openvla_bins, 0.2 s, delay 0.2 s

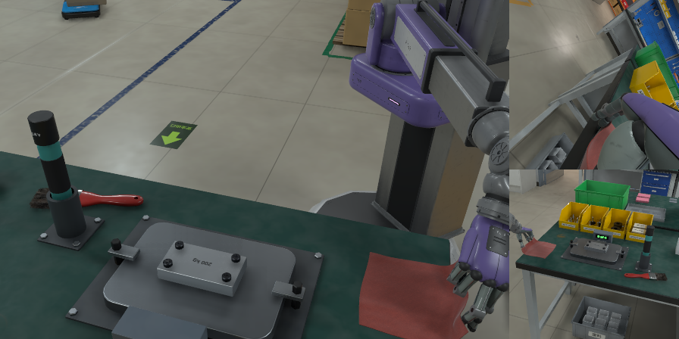R 334 205 783, -29 74 61, -21 57 -79, 80, tips 15 0 122, 24 95 122, 6 95 123, -9 31 79, -18 32 71. Camera 1425, 1 -83 -56

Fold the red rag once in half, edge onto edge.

122 126 129 121 141 108 221 128 128 128 128 128 128 128 128 128 128 128 128 128 128 128
